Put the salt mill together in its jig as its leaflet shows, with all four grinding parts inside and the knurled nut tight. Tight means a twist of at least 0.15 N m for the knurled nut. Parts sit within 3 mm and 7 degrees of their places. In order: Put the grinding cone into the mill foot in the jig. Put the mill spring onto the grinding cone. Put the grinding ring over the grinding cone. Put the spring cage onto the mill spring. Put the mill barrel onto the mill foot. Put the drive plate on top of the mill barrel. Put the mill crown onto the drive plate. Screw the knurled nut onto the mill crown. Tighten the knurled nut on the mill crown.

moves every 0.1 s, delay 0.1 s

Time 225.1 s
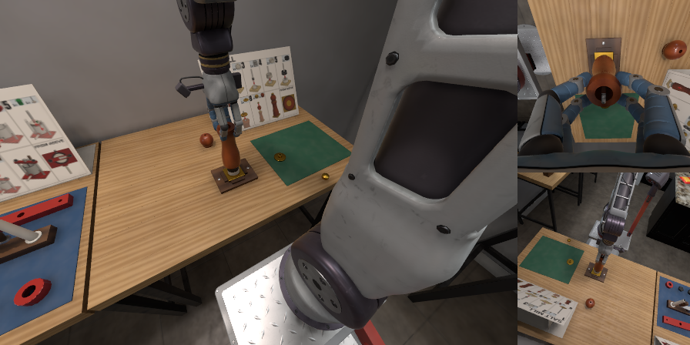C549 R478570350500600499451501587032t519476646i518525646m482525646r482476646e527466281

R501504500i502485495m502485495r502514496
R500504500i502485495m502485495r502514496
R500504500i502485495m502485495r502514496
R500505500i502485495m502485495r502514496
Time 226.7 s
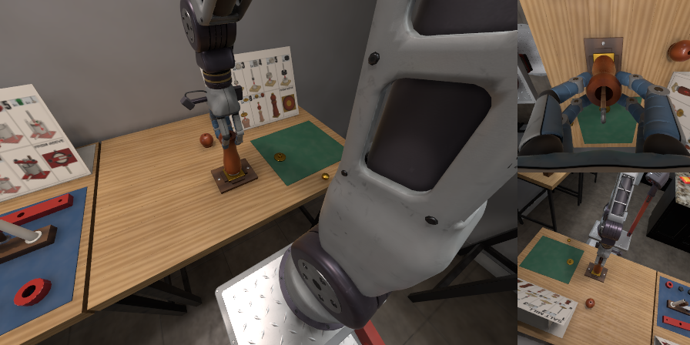C549 R478578351500600499451501587032t519476646i518525646m482525646r482476646e524467284

R500504500i502485495m502485495r502514496
R500503500i502485495m502485495r502514496
R500502500i502485495m502485495r502514496
R500501500i502485495m502485495r502514496
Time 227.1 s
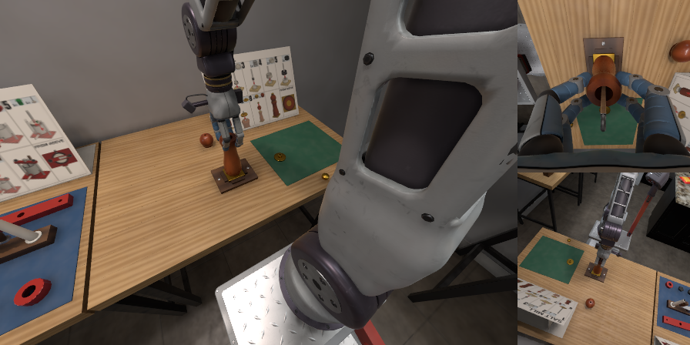C549 R478580351500600499451501587032t519476646i518524646m482525646r482476646e524467285

R500502500i502485495m502485495r502514496
R500502500i502485496m502485496r502514496
R500502500i502485496m502485496r502514496
R500502500i502485495m502485495r502514496
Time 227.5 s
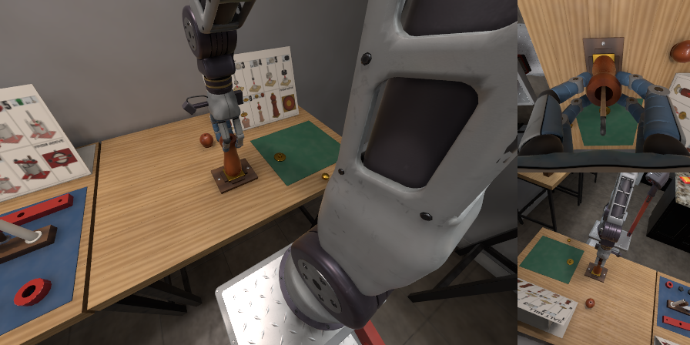C549 R478581351500600499451501587032t519476646i518524646m482525646r482476646e524467285

R500502500i502485495m502485495r502514496
R500502500i502485495m502485495r502514496
R500502500i502485495m502485495r502514496
R500502500i502485495m502485495r502514496
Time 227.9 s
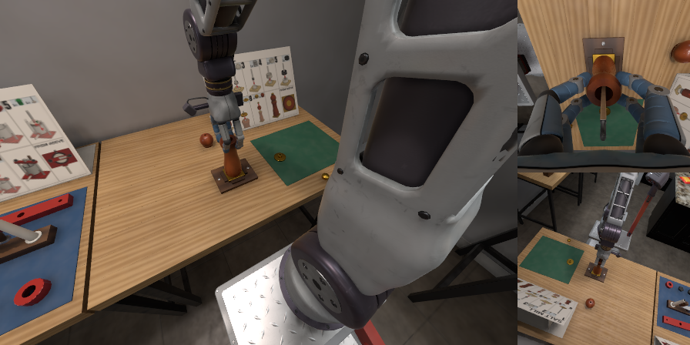C549 R478582351500600499451501587032t519476646i518524646m482525646r482476646e523467286

R500502500i502485495m502485495r502514496
R500502499i502485496m502485496r502514496
R500502499i502485496m502485496r502514496
R500500500i502485496m502485496r502514496
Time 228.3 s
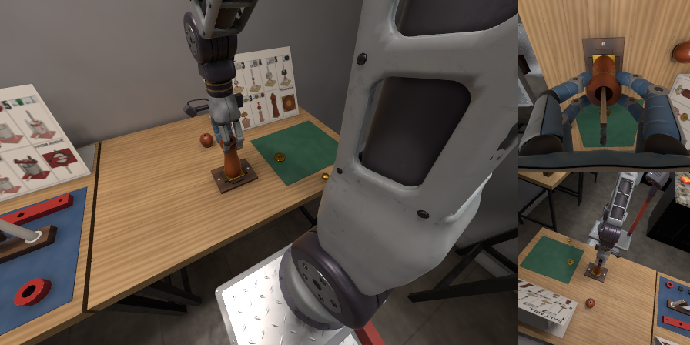C549 R478582351500600499451500587032t519476646i518524646m482525646r482476646e523467286

Ri502485495m502485495r502514496
Ri502485495m502485495r502514496
Ri502485495m502485495r502514496
Ri502485496m502485496r502514496
Ri502485496m502485496r502514496
Rt499510497i502486496m502486496r502514496
Rt499500501i502495500m502495500r502504500
Rt499481505i501514504m501514504r501483505
Rt500464504i500536504m500536504r500461504
Rt500457499i500543500m500543500r500456499
Rt501472496
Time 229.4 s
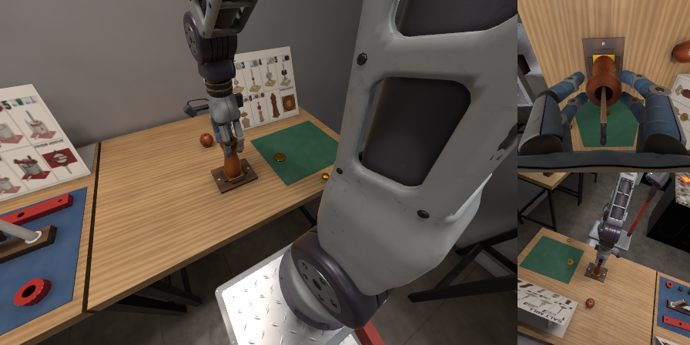C549 R478582351500600499451501587084t518448651i518548651m482548651r482449652e523467286

Rt500486496i500518496m500518496r500484496
Rt500494498r500493498
Rt500496499
hold
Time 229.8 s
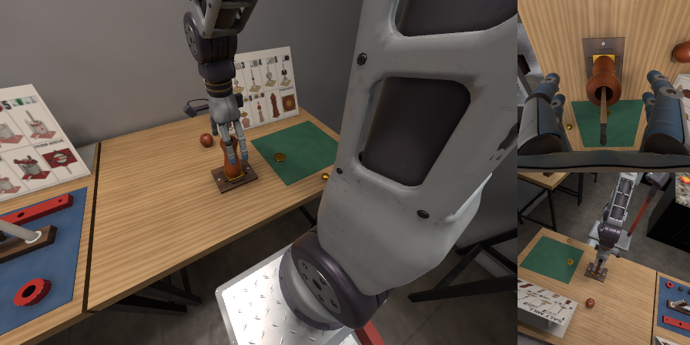C549 R478582351500600499451501587126t518426647i518573647m482573647r482426647e523467286

R500498500t500502500i500499500m500499500r500502500
R501493500t500503500
R501487500t500503500i500498500m500498500r500502500
R502483501t500504500i500496500m500496500r500504500
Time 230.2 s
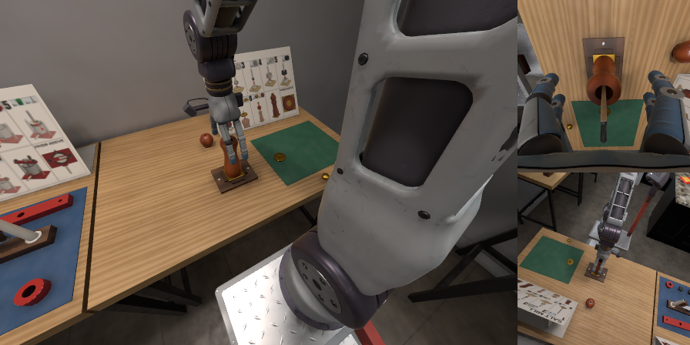C549 R478581351500600499451500587126t518428647i518572647m482572647r482428647e524467285

R504483502t500505500i500496499m500494499
R508488505i500497499m500497499r500503499
R514494508t500505499i500496499m500496499r500505499
R521498511t500507500i500495500m500496500r500507500
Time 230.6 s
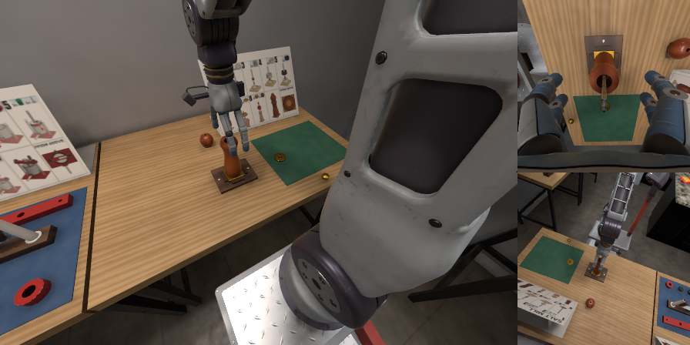C549 R480575351500600500451500587119t518433647i518567647m482566647r482432647e526467283

R527499513t500509500i500493500m500493500r500505500
R531500516t500509500r500505500
R533500517t500507500i500494500m500494500r500506500
R532500517t500505500i500492500m500493500r500509500
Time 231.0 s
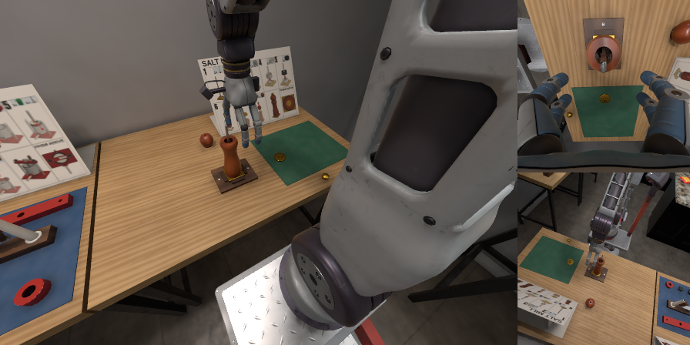C549 R492575358500600499451501587100t518444647i518560646m482560647r482440647e528467284

R531500516t500505500i500490500m500490500r500510500
R528502515t500505500i500489500m500489500r500510500
R526505513t500506500i500495500m500489498r500505500
R524511512t500506500i500495500m500495500r500505500
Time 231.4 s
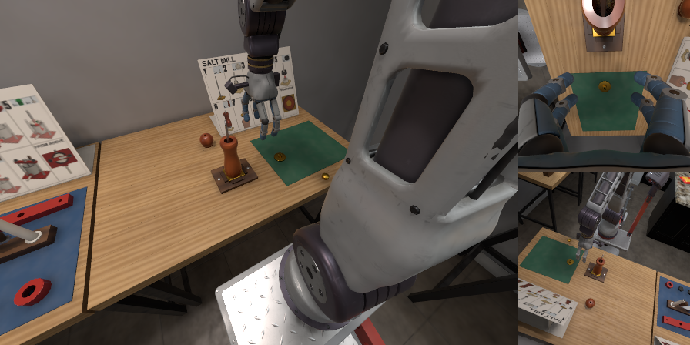C549 R502575363500600499451501587084t518450647i518550646m482550647r482451647e529467285

R524517512t500506498i500495498m500495497r500505498
R522522513t500507494i500495497m500494493r500505497
R521525512t500507491i500494494r500505494
R518528510i500495493m500496493r500505493
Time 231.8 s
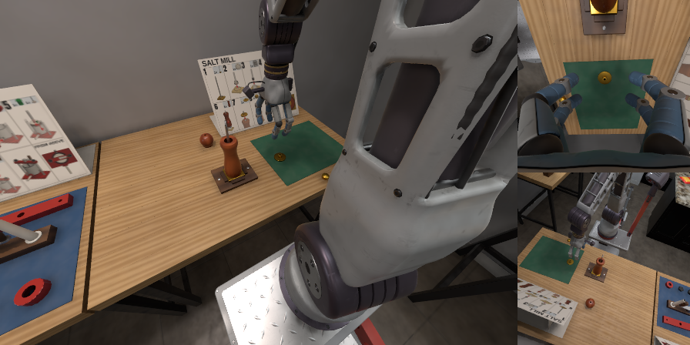C549 R512581369500600499451501587068t518458644i518543645m482540643r482457645e530468291

R516528508t500503495i500495493m500496493r500505493
R513528506t500502497i500496493m500495493r500505493
R511528505t500502498i500495493m500496495r500504493
R508529504t500501498r500504494
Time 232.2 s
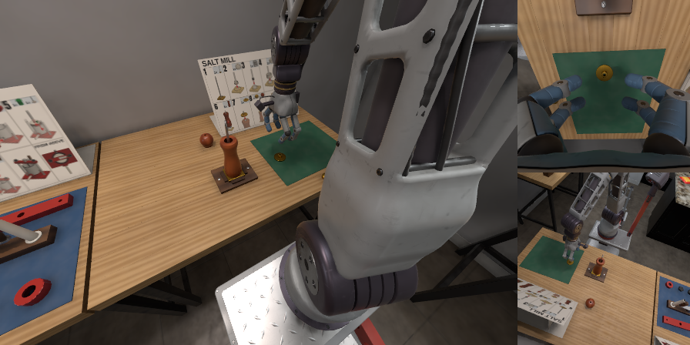C549 R519593372500600499451501587054t518465635i518535635m482533632r482466635e530471302

R506528504t500502497i500497497m500499499r500503497
R504526502t500503496
R503521501t500504497m500499500
R501516500t500501502i500496499m500495499r500504499
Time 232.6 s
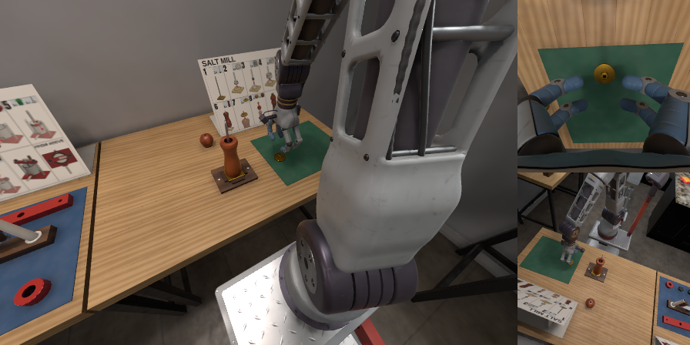C549 R521603374500600499451501587048t518467632i518531631m482531631r482469631e530473309

R500511500t500499502i500499500m500499500r500501500
Rt500499500i500499500m500499500r500501500
Rt500502497i500501500m500502500r500499500
R500500500t500502498r500499500
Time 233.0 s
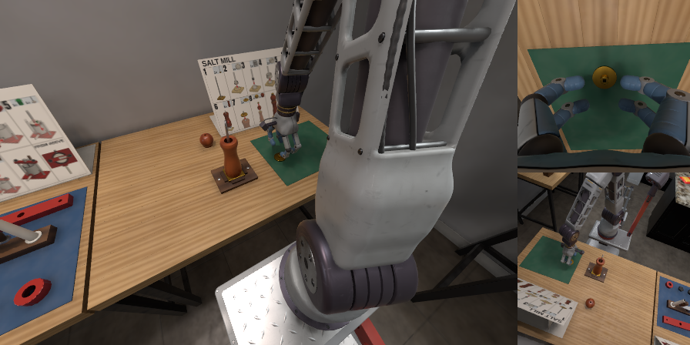C549 R522608374500600499451501587046t518468633i518529630m482529631r482471630e529475312

Rm500501500
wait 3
R500501500t500499500i500501500m500501500r500499500
R500503500
R500505500r500499500
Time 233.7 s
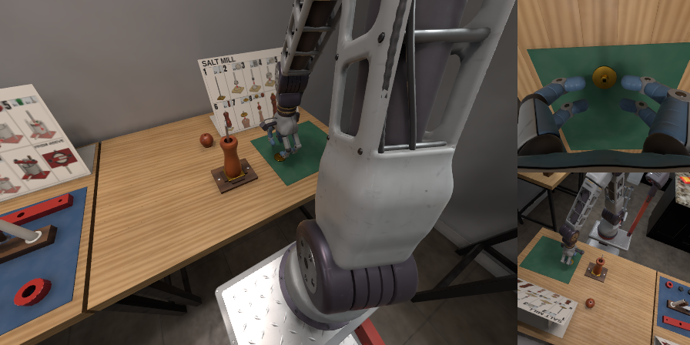C549 R522609374500600499451501587046t518469631i518531630m482531631r482469630e529475313

R500506500
R500506500
R499506501
R499506500
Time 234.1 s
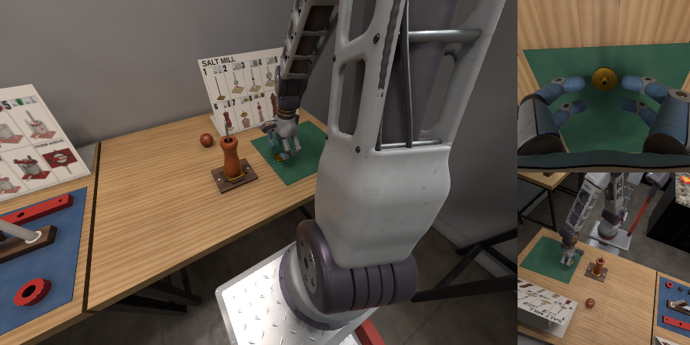C549 R522611374500600499451501587046t518469631i518531630m482531631r482469630e529475314

R500506500
R500506500
R500506500
R500506500
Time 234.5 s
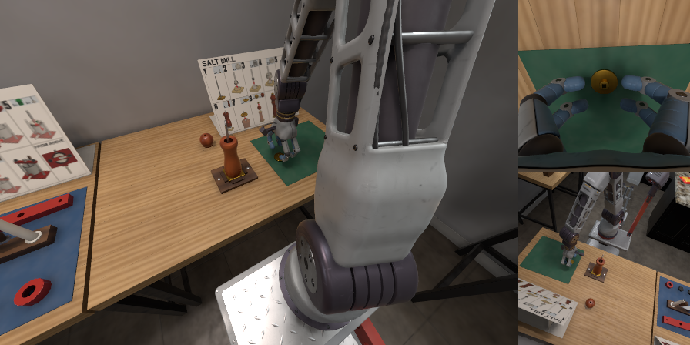C549 R521614374500600499451501587046t518469631i518531630m482531631r482469630e529477316

R500506500
R500506500
R500506500
R500506500
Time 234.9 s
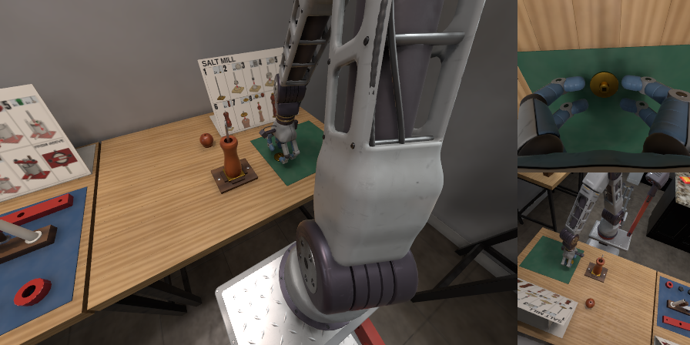C549 R521616374500600499451501587046t518469631i518531630m482531631r482469630e529477318

R500506500
R500505500
R500504500
R500504500
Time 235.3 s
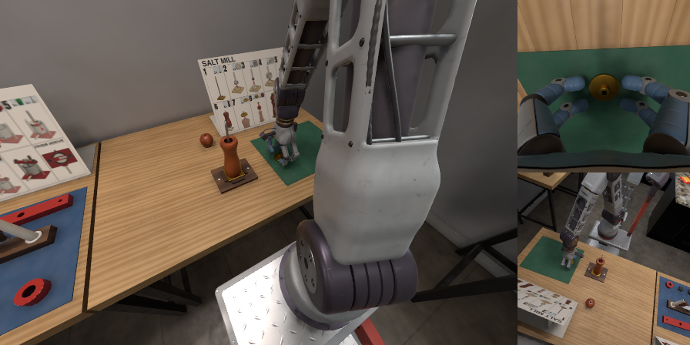C549 R521618374500600499451501587046t518469631i518531630m482531631r482469630e528478320

R500503500
R500503500
R500503500
R500503500
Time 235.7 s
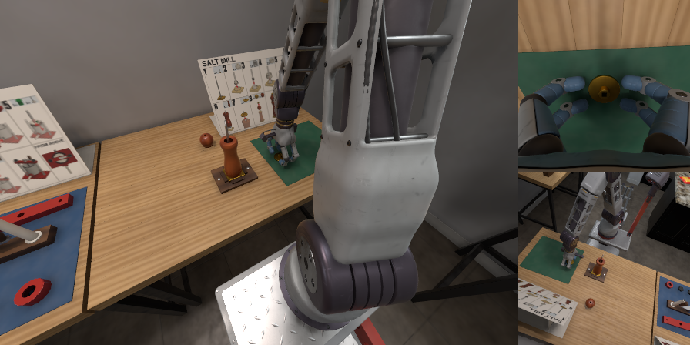C549 R521619374500600499451501587046t518469631i518531630m482531631r482469630e528479321

R500503500
R500503500
R500504500
R500503500
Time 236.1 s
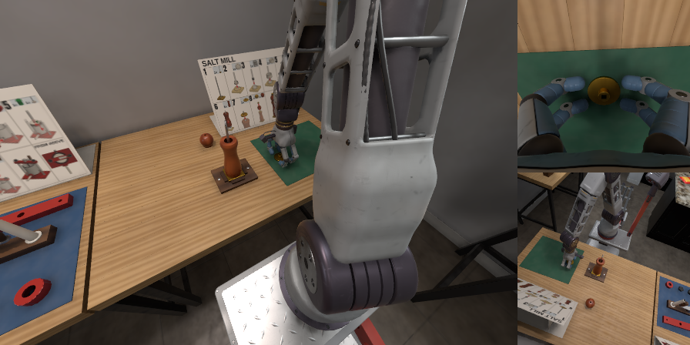C549 R521620374500600500451500587046t518469631i518531630m482531630r482469630e528479322

R500500500
Ri500501501m500501501
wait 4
Rt500501500i500498500m500498500r500502500
Rt500504500i500495500m500495500r500505500
Rt500508500i500492500m500492500r500508500
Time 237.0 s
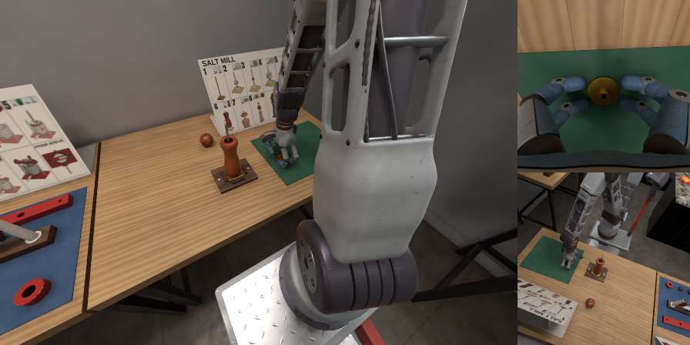C549 R521620374500600500451500587044t518470631i518530631m482530630r482471630e528479322

Rt500510500i500489500m500489500r500510500
Rt500511500i500489500m500489500r500511500
Rt500501500i500497500m500495500r500505500
Rt500498498i500497498m500497498r500502498
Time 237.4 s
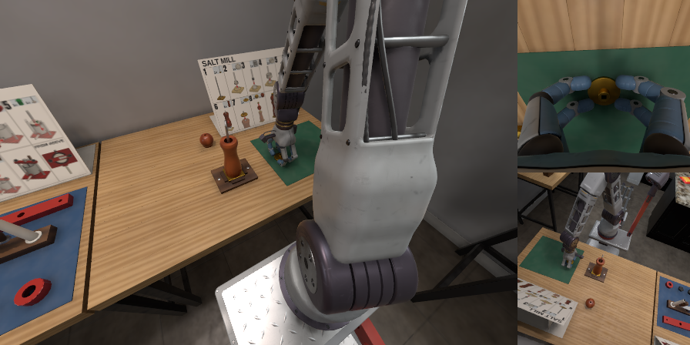C549 R521620374500600500451500587031t518477632i518524632m482523632r482478632e528479322

Rt500500497i500495496m500495496r500504496
Rt500500498i500495497
Rt500499500i500497499m500498499r500503499
Ri500498499
hold
Ri500497499m500498499r500504499
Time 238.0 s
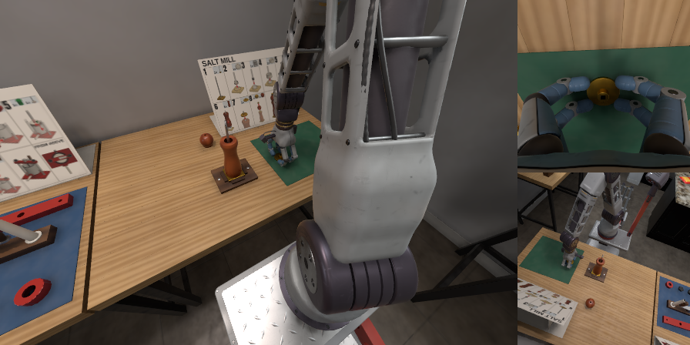C549 R521620374500600499451501587031t518475629i518523630m482522630r482476630e528479322

Rt500501499r500504498
Ri500496498m500497498r500505498
hold
Rm500497499
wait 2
R500499500i500498499m500498499r500503499
R500497500
R500494500
R500493500
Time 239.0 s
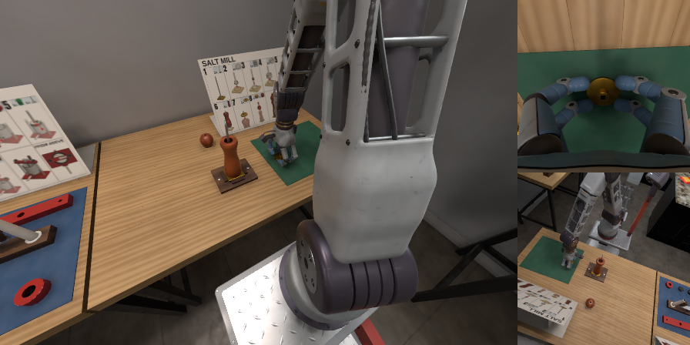C549 R521620374500600499451501587031t518475629i518523630m482522630r482476630e528479321

R500492500
R500491501
R500492501i500497499r500504498
R500494500i500496499m500497499r500505498
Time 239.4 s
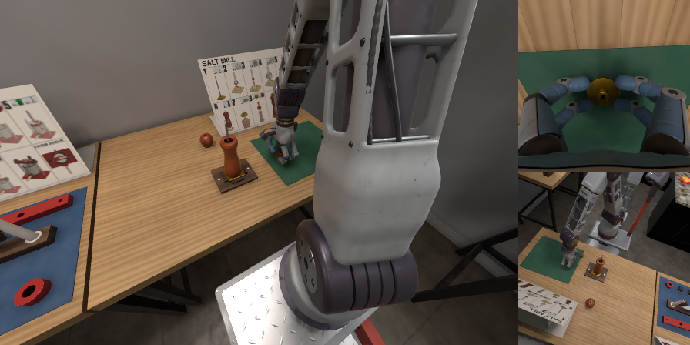C549 R521616374500600500451500587031t518475629i518523630m482522630r482476630e529478318

hold
hold
Ri500496498
hold
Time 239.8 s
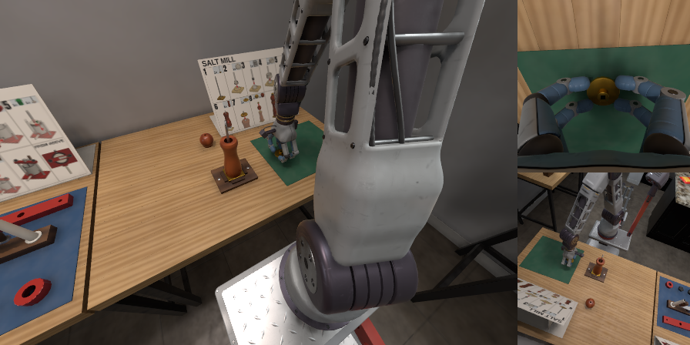C549 R521616374500600499451501587031t518475629i518523630m482522630r482476630e529477318

hold
R500496500
R500492500
R499487500
R499484500
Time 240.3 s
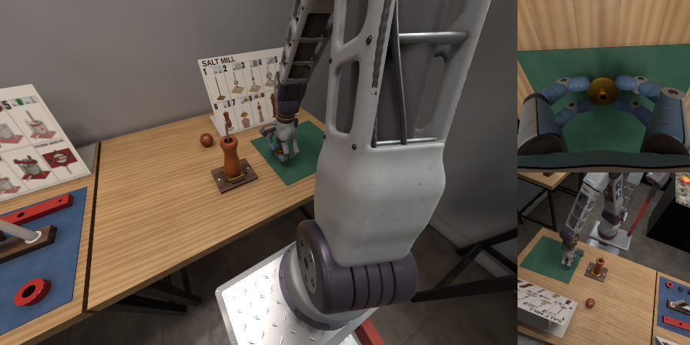C549 R521613374500600499451500587031t518475629i518523630m482522630r482476630e529476316

R498480499
R497477498
R495475498
R495475498
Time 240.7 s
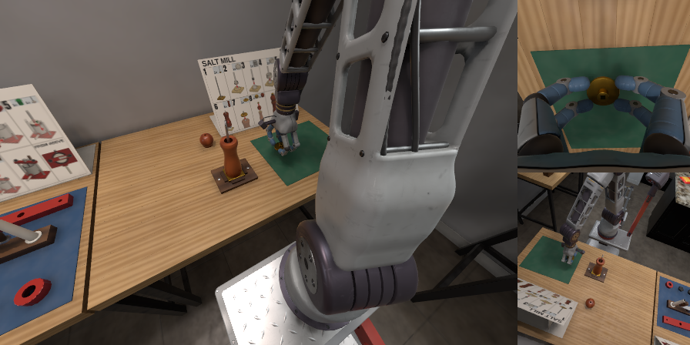C549 R520604373500600500451500587031t518475629i518523630m482522630r482476630e529473309

R495476497
R494476497
R493477497
R492477496
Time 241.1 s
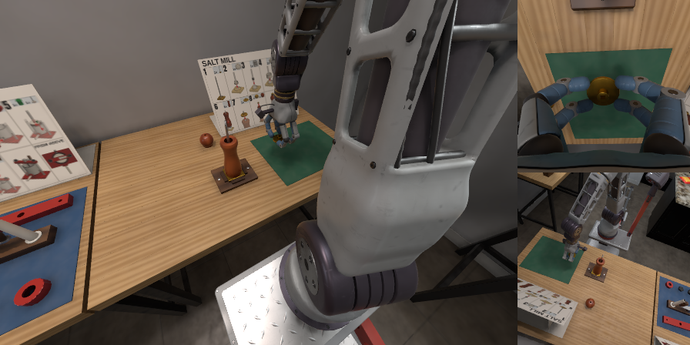C549 R518595373500600500452500587031t518475629i518523630m482522630r482476630e529471303

R492478496
R492478496
R492479496
R491479495
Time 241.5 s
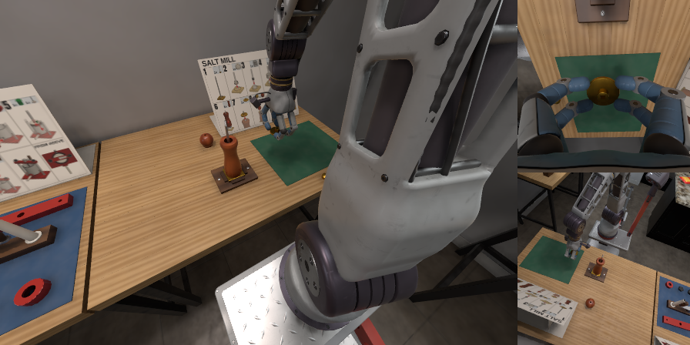C549 R514585370500600500452500587031t518475629i518523630m482522630r482476630e530469295

R490479495t500501500
R490479495
R489478495
R488478494
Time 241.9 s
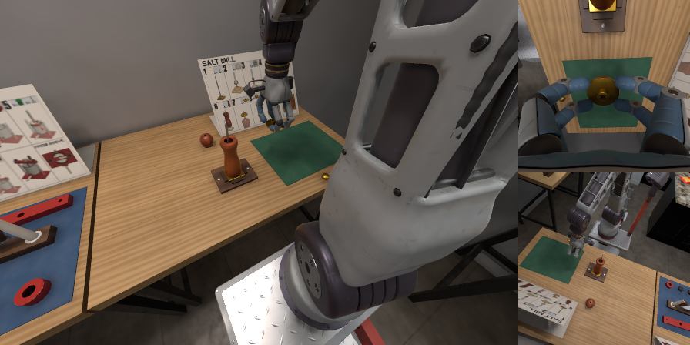C549 R511578369500600500451500587031t518475630i518523630m482522630r482476630e530468290

R486477493
R485478492
R484480491
R483481491
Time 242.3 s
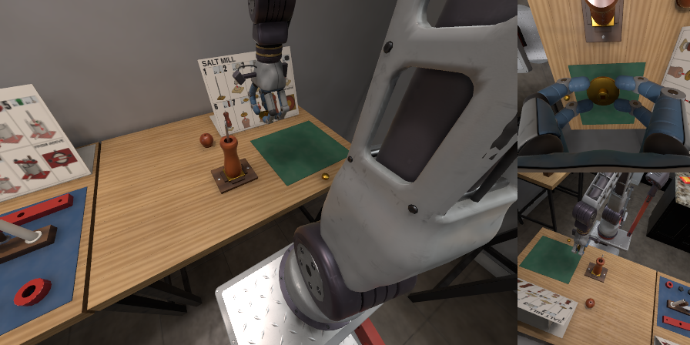C549 R505569366500600500451500587031t518475630i518523630m482522630r482476630e530467285

R483483491
R483485491
R482489491
R482492491
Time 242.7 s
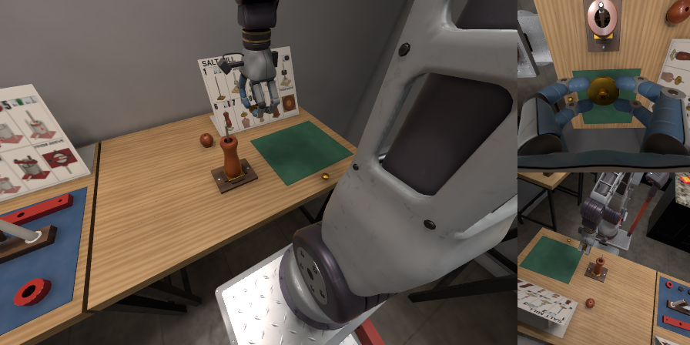C549 R497562361500600500452500587031t518475630i518523630m482522630r482476630e531466280

R481495491
R481497490
R479500489
R479500489
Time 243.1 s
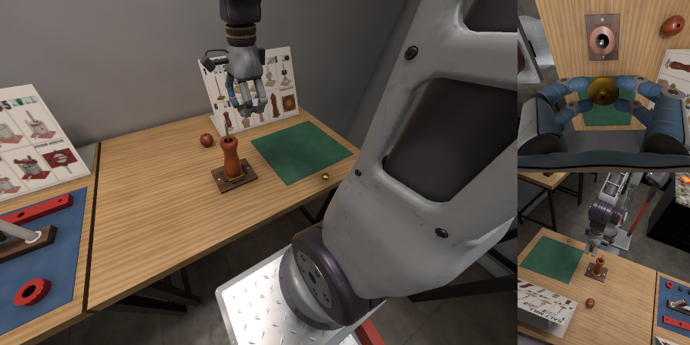C549 R491561358500600500451500587031t518475630i518523630m482522630r482476630e530466279

R478501489
R479501489
R481503490
R485503492
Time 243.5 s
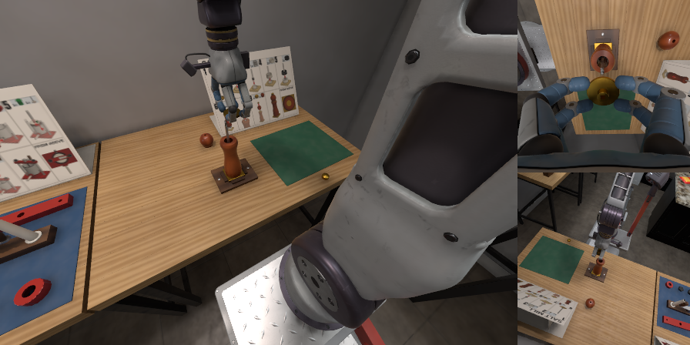C549 R481561353500600500452501587031t518475630i518523630m482522630r482476630e529466278

R489503494
R492503496
hold
hold
